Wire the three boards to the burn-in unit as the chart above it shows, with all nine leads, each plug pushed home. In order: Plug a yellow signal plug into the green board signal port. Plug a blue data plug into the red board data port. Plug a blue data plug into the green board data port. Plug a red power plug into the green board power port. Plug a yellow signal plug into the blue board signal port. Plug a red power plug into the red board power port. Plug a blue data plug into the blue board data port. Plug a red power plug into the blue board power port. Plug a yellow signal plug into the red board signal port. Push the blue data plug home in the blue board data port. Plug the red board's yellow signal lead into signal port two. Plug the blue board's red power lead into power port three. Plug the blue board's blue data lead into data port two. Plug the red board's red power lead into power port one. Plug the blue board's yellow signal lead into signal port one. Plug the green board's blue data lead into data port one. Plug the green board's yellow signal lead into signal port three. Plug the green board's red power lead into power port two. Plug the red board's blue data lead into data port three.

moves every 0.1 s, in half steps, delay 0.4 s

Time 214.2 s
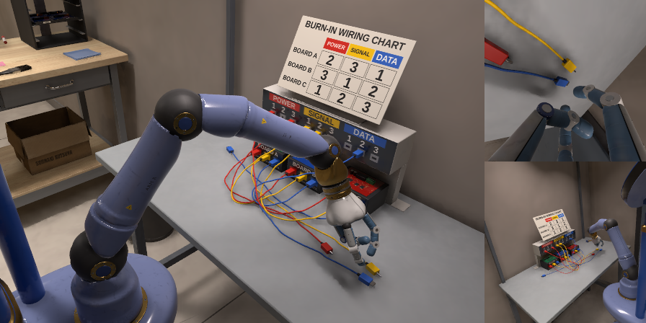C532 R570659412537585462559447439034t500528602i520512646m480512646e474576416

hold
R500514500
R502530501
R502544501500498500500
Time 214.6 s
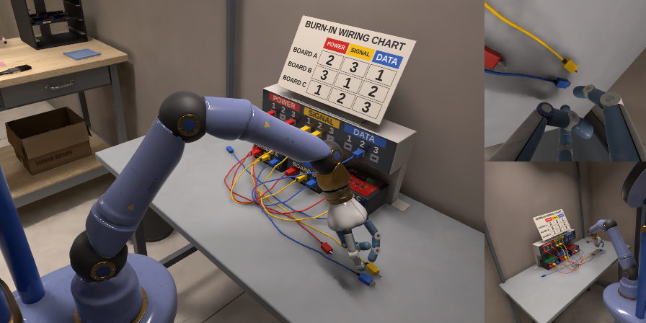C532 R570661411537585462557447438034t500528603i520512646m480512646e474577417

R502546501
R499534502
R499522502
hold
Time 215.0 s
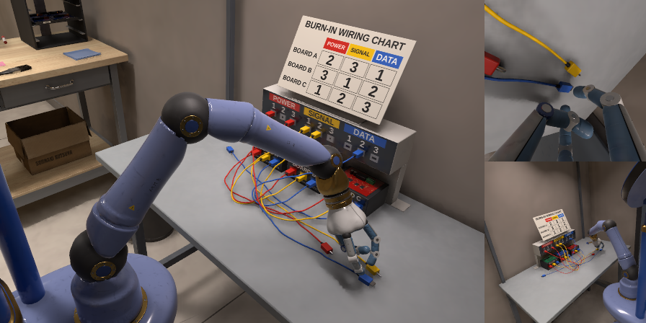C532 R570665411537585462558447438034t500528602i520512646m480512646e475577417

R500502500
hold
hold
Ri493496501m507496501
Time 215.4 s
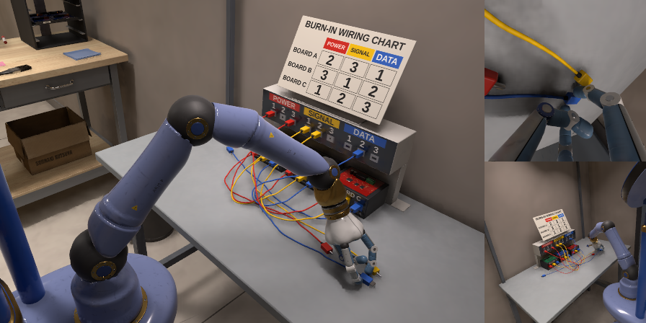C532 R570672412537585462558447438034t500528603i520512646m480512646e478580419

Ri486492494m514492493
Ri486492493m514492493
Ri486492492m514492492
Ri484495492m515495492
Ri483498492m516497492
hold
